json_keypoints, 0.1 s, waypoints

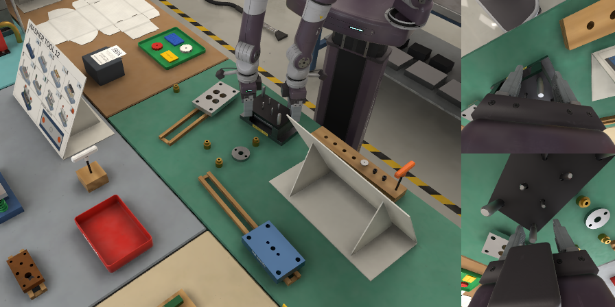R 444 -148 926, -1 1 -100, 76 65 0, 60. L 378 -3 929, -1 3 -100, 76 65 1, 60. Base. Camera 1436 483 1974, -55 -39 -74, -58 82 0
{"right": {"points": [445.3, -150.0, 1046.0, 414.0, -174.3, 925.9, 474.4, -122.2, 926.1]}, "left": {"points": [379.2, -6.4, 1048.9, 408.6, 22.9, 929.5, 348.1, -29.1, 928.5]}, "base": [0.0, 0.0, 0.000]}

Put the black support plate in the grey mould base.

{"right": {"points": [446.4, -153.6, 1046.1, 414.9, -176.5, 925.8, 475.7, -124.8, 926.5]}, "left": {"points": [378.2, -4.2, 1049.7, 408.0, 24.6, 930.1, 346.7, -27.6, 929.4]}, "base": [-0.4, -0.1, 0.001]}
